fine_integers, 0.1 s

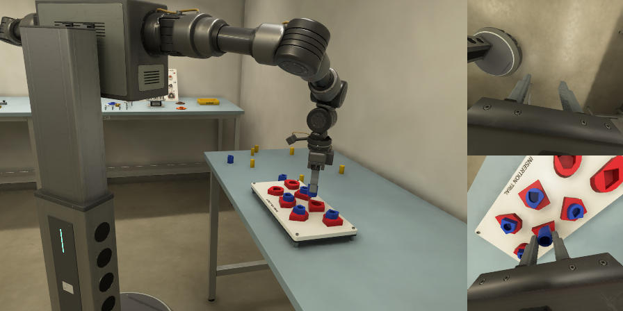R 197 -656 957, 0 0 -100, 98 18 0, 28. L 344 479 1005, 0 0 -100, 84 54 0, 56. Base. Camera -783 -839 1357, 86 40 -31, 43 -90 4
19737,-65616,95713,-20173,-24077,18,2761,34386,47925,100529,-15071,-27517,-26,5581,0,0,0

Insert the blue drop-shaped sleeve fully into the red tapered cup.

19591,-65983,94764,-20074,-24227,22,2387,34441,47969,100503,-15066,-27517,-24,5581,2,-1,-4
